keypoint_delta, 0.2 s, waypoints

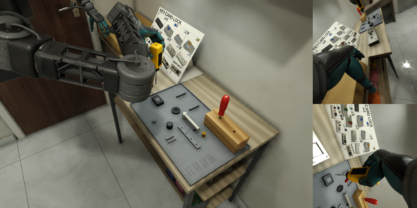R -10 510 823, 40 86 -31, 57 2 82, 36, tips 15 20 124, 21 71 125, 5 71 125, -12 70 122. L -362 633 1264, 0 100 0, -84 0 54, 96, tips 15 12 123, 21 -106 124, 4 -106 125, -13 -107 122. Base. Camera 783, 0 71 71, 100 1 0

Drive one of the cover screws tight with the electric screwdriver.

R459509532513501514494501494t500535488i499479494m500489496r500494498 L499500500502501500502499500t500500500 B501500500
